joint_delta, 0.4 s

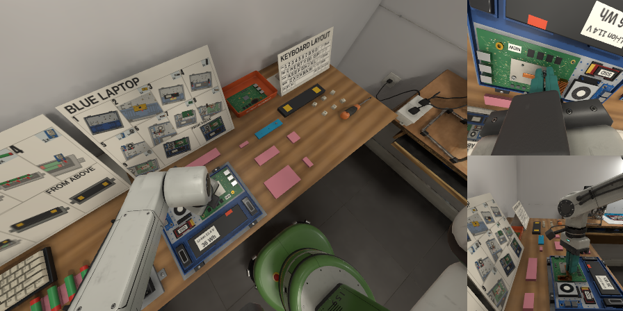R joints -91 86 123 116 -70 -63 122, 586 198 43, 0 0 -100, -46 89 0, 7. Torso joints 493. Base. Head -35 68. Camera 489 162 569, 31 -22 -93, -57 -82 0

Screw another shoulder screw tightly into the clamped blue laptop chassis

R503503504500499503787493 B500500500
